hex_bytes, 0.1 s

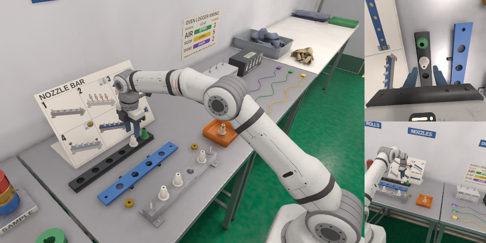R -171 626 730, 0 100 0, 78 0 -63, 40. Base. Camera 716, 3 61 79, 100 -4 0

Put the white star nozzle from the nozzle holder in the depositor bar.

8047FA830800800800A23800800800
